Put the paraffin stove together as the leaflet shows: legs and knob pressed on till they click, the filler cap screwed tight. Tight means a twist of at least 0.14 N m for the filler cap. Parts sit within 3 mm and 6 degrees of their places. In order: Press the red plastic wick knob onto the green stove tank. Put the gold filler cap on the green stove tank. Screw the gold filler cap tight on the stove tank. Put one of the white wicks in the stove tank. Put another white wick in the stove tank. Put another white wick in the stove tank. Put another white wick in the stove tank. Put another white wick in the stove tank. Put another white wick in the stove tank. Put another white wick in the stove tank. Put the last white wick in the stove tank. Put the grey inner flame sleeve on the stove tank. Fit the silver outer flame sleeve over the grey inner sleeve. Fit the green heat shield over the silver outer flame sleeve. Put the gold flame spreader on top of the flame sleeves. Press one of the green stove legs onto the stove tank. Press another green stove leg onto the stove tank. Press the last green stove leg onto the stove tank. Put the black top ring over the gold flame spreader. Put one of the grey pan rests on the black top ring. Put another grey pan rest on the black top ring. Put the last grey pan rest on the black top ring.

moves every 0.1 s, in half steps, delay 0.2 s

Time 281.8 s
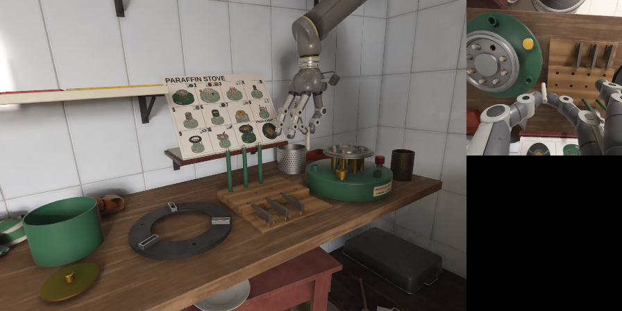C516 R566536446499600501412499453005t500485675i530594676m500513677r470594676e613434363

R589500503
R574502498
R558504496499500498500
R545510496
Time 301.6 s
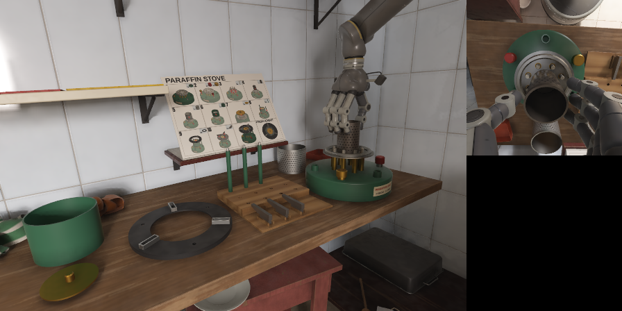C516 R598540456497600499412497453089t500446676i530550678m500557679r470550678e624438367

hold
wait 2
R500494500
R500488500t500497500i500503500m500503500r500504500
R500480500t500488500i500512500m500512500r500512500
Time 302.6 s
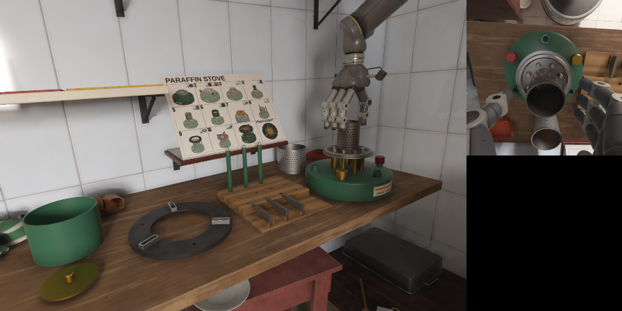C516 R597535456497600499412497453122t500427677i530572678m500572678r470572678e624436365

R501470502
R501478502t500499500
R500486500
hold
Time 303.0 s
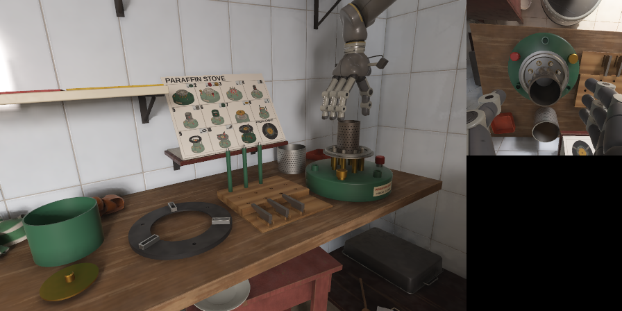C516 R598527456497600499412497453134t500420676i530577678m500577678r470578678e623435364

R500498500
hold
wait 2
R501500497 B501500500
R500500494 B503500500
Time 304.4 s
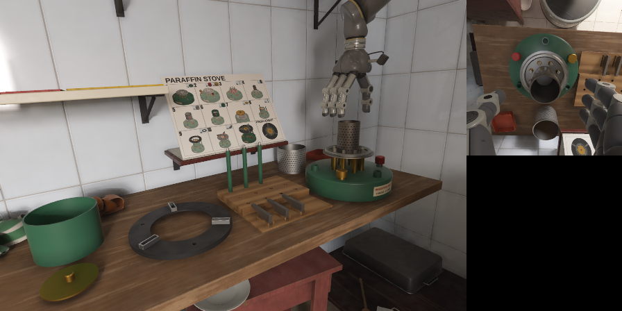C516 R598526456497600499412497453134t500420676i530577678m500577678r470578678e623430365

R504500471 B515500500
R504500471 B515500500
R504500471 B515500500
R505498468 B516500500
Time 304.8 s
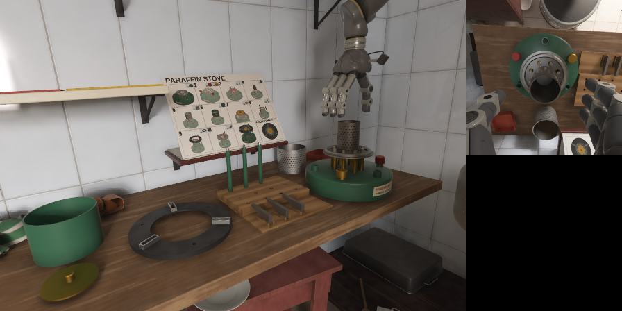C516 R598526456497600499412497453134t500420676i530577678m500577678r470578678e623426366

R505498468 B517500500
R503500469 B517500500
R505500466 B516500500
R505500466 B516500500
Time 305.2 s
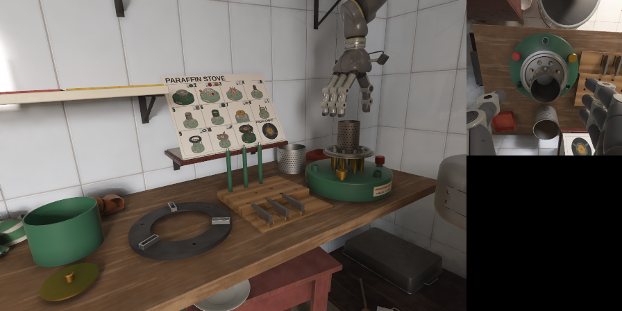C516 R598526457497600499412497453134t500420676i530577678m500577678r470578678e623422367

R505500468 B516500500
R505500473 B515500500
R505500473 B515500500
R504500471 B514500500
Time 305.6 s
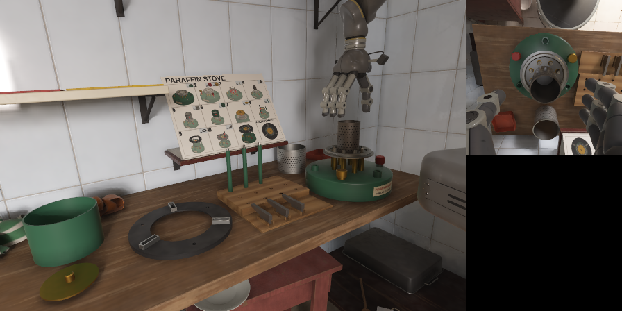C516 R598526457497600500412497453134t500420676i530577678m500577678r470578678e622419368

R504500475 B513500500
R504500475 B512500500
R502498478 B511500500
R501498480 B510500500
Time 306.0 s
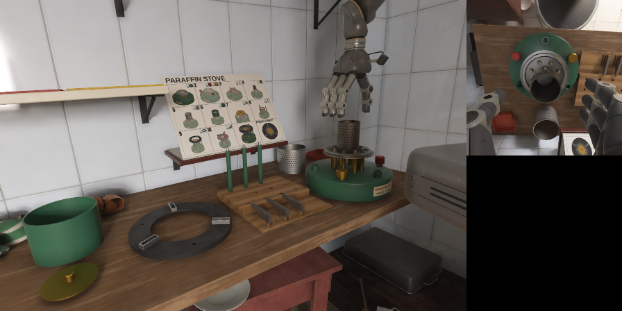C516 R598526456497600499412497453134t500420676i530577678m500577678r470578678e620417369

R503500484 B509500500
R503500486 B507500500
R502500489 B505500500
R501498491 B504500500
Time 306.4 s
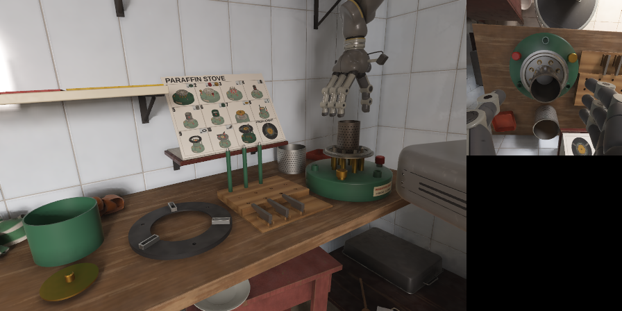C516 R598526457497600499412497453134t500420676i530577678m500577678r470578678e619415370

R500500496 B503500500
hold
hold
R501498497
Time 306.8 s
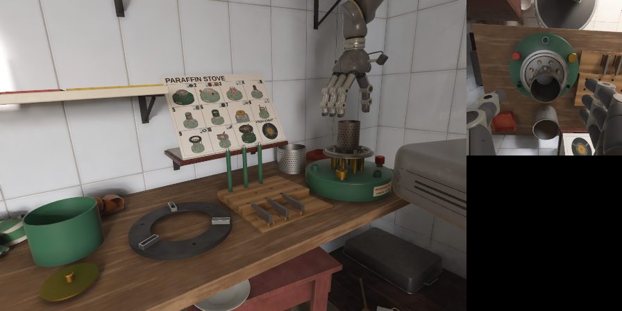C516 R598526457497600499412497453134t500420676i530577678m500577678r470578678e619415370

hold
R500500500
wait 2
R500500500500504500500
R500498500500510500500t500499500i500501500m500501500r500501500
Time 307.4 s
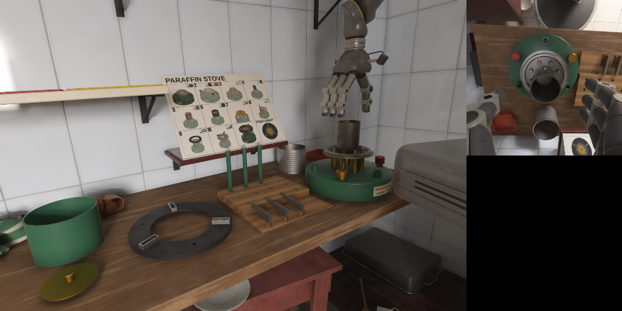C516 R598526457497600499412497453134t500420676i530577678m500577678r470578678e619415370

R501498502497518499500
R500498504496524500500
R500498504495530498500
R500498504495534498500
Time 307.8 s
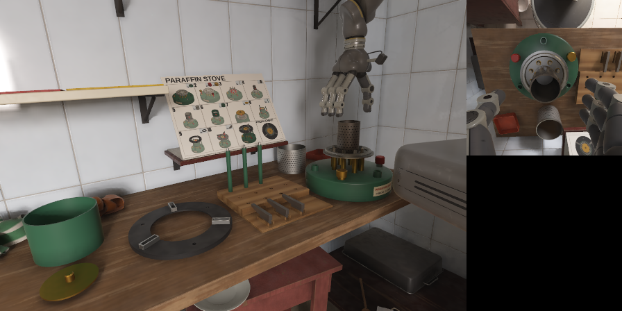C516 R598526457498600499408497460135t500420676i530578678m500578678r470578678e619415370

R498498505497534497500
R500498504497534497500
R500498504496534500500
R500496504496534500500
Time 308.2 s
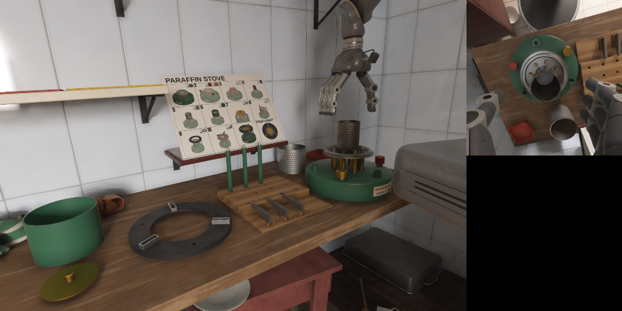C516 R598525458499600495401498487136t500419676i530578678m500578678r470578678e618416373

R498496507496536500500
R497498510494536500500
R499500513492534503500
R501500519493534505500
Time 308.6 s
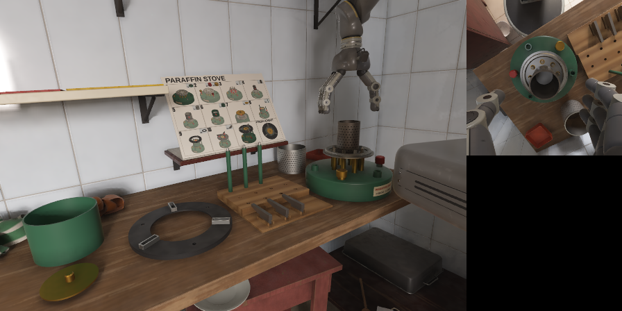C516 R597524459498600492401499515136t500419676i530578678m500578678r470578678e617417376

R499502520493534505500
R499502522493534505500
R498502524494534507500
R496500525494534507500
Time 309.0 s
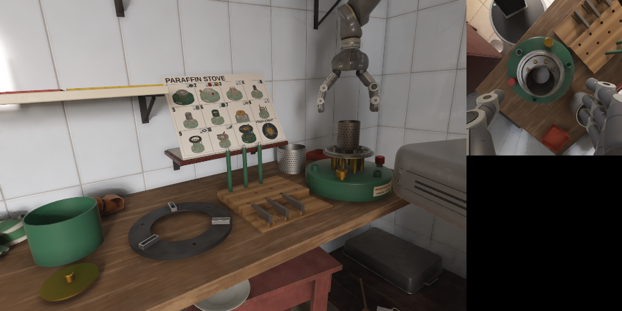C516 R597524463492599488409498541136t500419676i530578678m500578678r470578678e618420382

R498500522493534505500
R498500522493534505500
R498500522494536507500
R499500522494536507500
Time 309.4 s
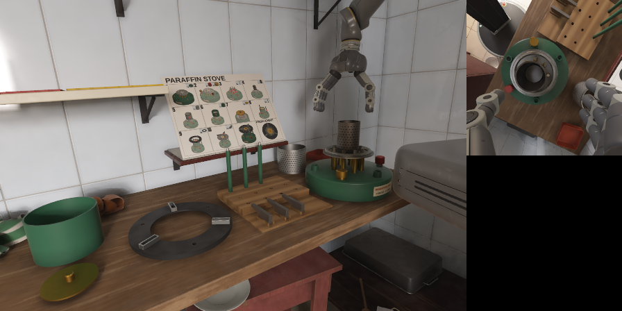C516 R596525468485598486423497564136t500419676i530578678m500578678r470578678e619423387

R501500521494534507500
R499500522494534507500
R496502525494534507500
R494506530495532508500
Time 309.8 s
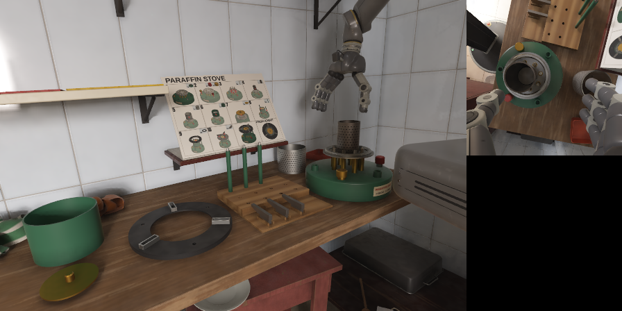C516 R596525472478596486440498580136t500419676i530578678m500578678r470578678e620425390

R490512536495530508500
R484516544495528510500
R479518553496526512500
R477520558499526513500
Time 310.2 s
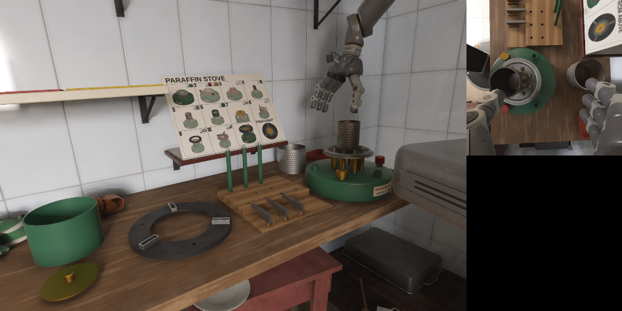C516 R594526479469594488462500593136t500419676i530578678m500578678r470578678e621429395

R472526557498522511500
R470530552499518509500
R468534546500512506500
R465538538502506506500
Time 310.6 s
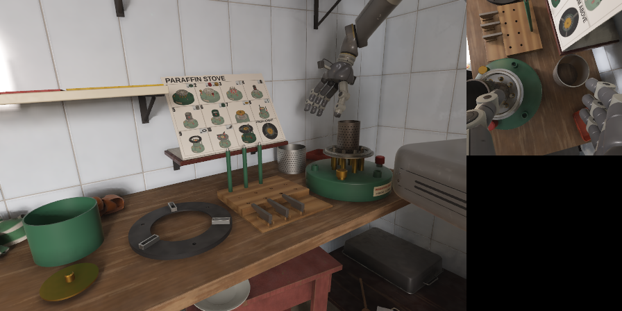C516 R587531493458590492482501598136t500419676i530578678m500578678r470578678e621440406

R464542535
R463544533
R463544533
R464542530
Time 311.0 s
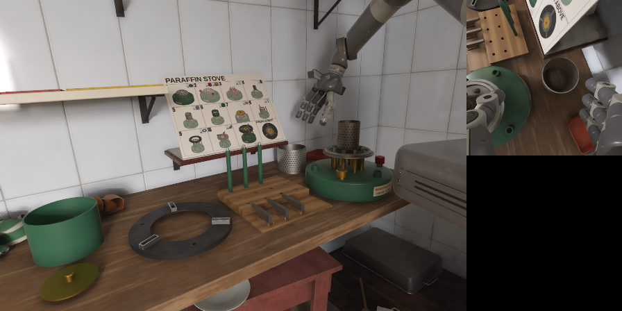C516 R581539500455589493486501599136t500419676i530578678m500578678r470578678e619446412

R469540526502502499500
R472540521
R474538516
R476534511
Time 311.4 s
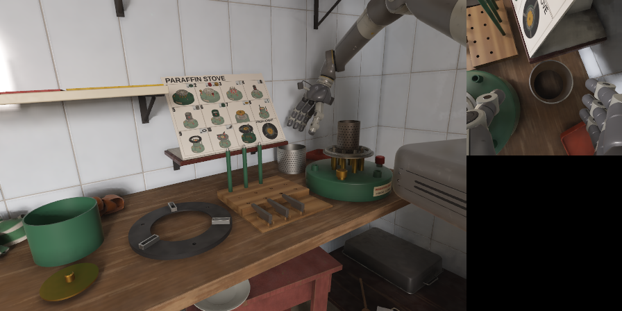C516 R572549508456589494487500599136t500419676i530578678m500578678r470578678e614458420

R481530507
R486526503
R491518503
R492512503
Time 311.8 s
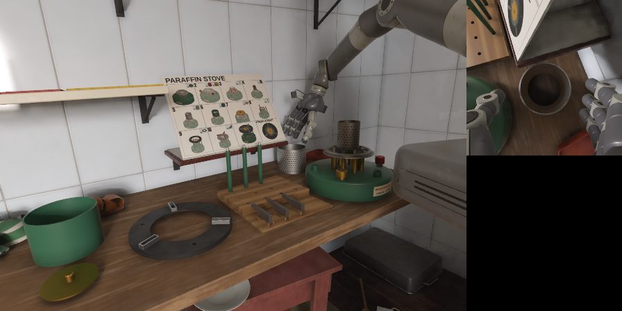C516 R568557510456589494487500599136t500419676i530578678m500578678r470578678e612463422

R496506501
hold
hold
hold
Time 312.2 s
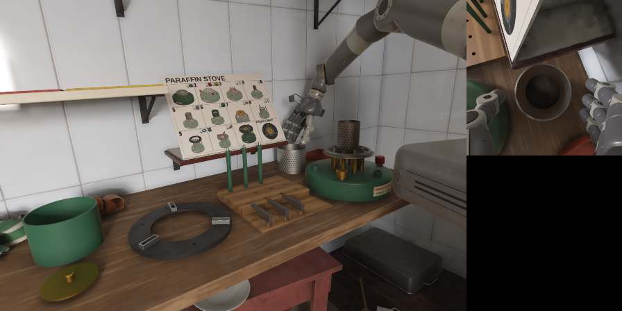C516 R566559510456589494487500599136t500419676i530578678m500578678r470578678e612464423

R499502498
R497506499
R497508499
R496510500
R496510500
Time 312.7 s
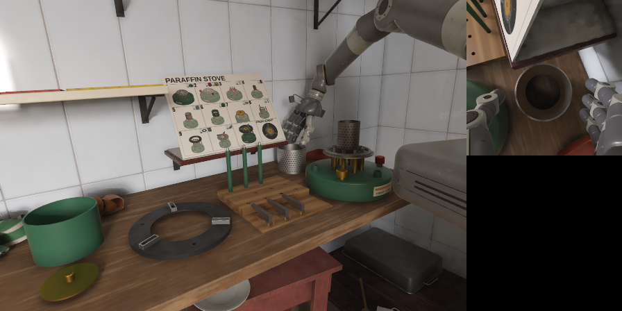C516 R566560510456589494487500599136t500419676i530578678m500578678r470578678e611464423

R497510499
R497510499
R497512497
R495512498
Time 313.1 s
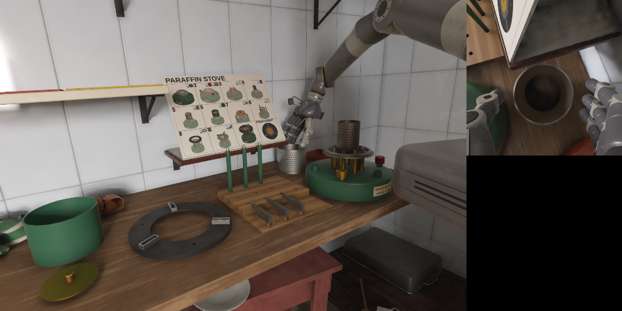C516 R565562510456589494487500599136t500419676i530578678m500578678r470578678e611465423

R497510497
R497510499
R497512499
R497512499
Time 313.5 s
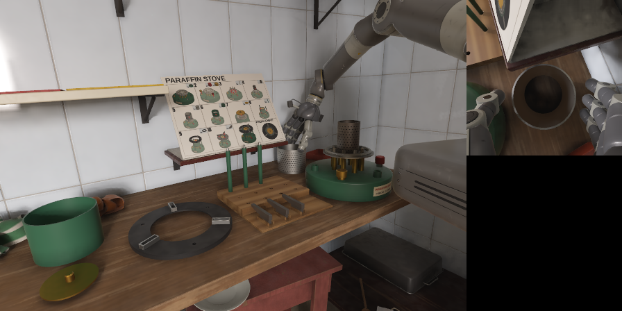C516 R564565509455589494487500599136t500419676i530578678m500578678r470578678e611466424

R497510499
R497510499
R498510501
R498510501
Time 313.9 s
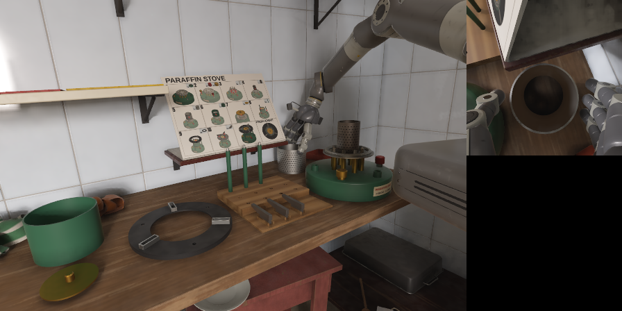C516 R564567509455589494487500599136t500419676i530578678m500578678r470578678e611467424

R498510501
R499512498
R499512498
R499510498
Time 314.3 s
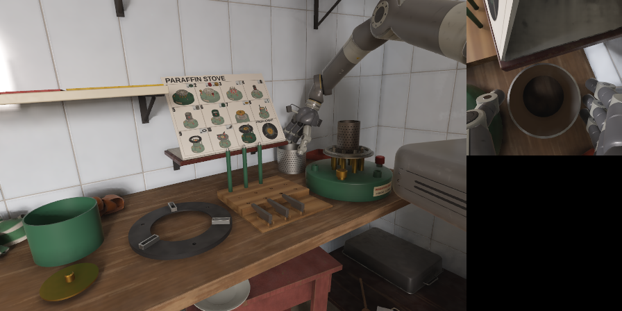C516 R563569509456589494487500599136t500419676i530578678m500578678r470578678e610468424

R499508498
R499506498
R500504500
hold
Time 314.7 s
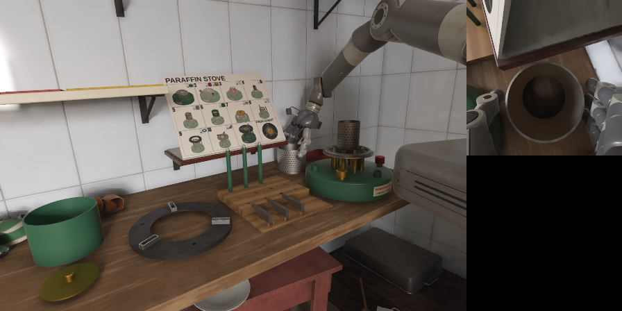C516 R563572509456589494487500599136t500419676i530578678m500578678r470578678e610469425

hold
hold
Rt500508500i500493500m500493500r500493500
Rt500513500i500488500m500488500r500488500
Ri500488500m500488500r500488500
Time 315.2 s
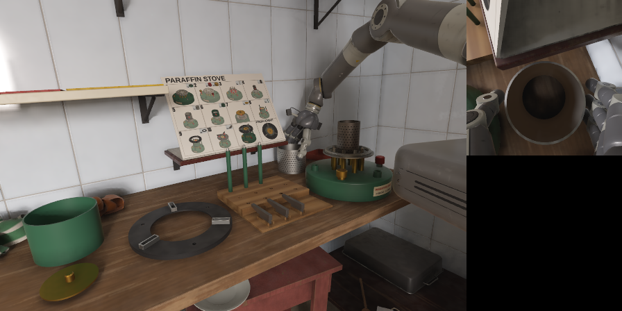C516 R563572509455589494487500599136t500419676i530578678m500578678r470578678e610469425

Rt500508500i500488500m500488500r500488500
Rt500505500i500488500m500501500r500488500
Rt500492500i500488500r500488500
Rt500498500i500501500m500497500r500501500
